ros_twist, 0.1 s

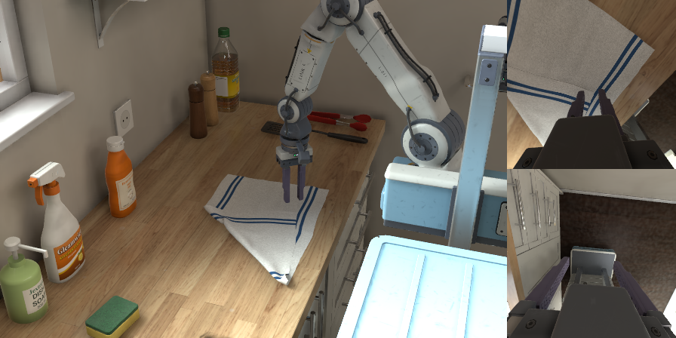R 607 54 1109, 0 0 -100, 0 -100 0, 80. L 359 507 958, 0 0 -100, 61 -79 0, 24. Camera -1005 106 1850, 81 30 -50, 34 -94 -2

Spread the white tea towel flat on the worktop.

right_twist: {linear: {x: 0.000, y: 0.000, z: 0.000}, angular: {x: 0.00, y: 0.00, z: 0.00}}
right_gripper: {position: 0.080}
left_twist: {linear: {x: -0.043, y: -0.029, z: -0.100}, angular: {x: 0.00, y: 0.01, z: -0.09}}
left_gripper: {position: 0.024}
